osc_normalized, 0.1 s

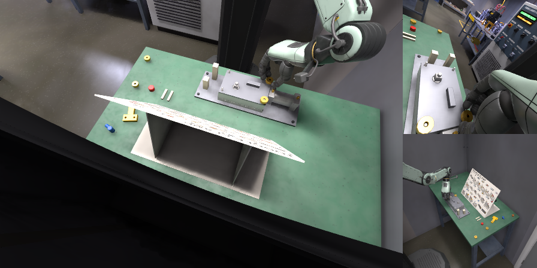R 508 207 900, -1 -2 -100, -64 -76 2, 24, tips 20 34 148, 31 78 150, 8 78 150, -13 49 76. Base. Camera 978 136 1405, -37 -14 -92, -33 94 -1

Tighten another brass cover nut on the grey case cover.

[0.000, 0.000, 0.003, 0.000, 0.000, 0.007, 0.58, 0.000, 0.000, 0.000, 0.000, 0.000, 0.000, 0.000, 0.000, 0.000, 0.000, 0.000, 0.000, 0.000, 0.000, 0.000]
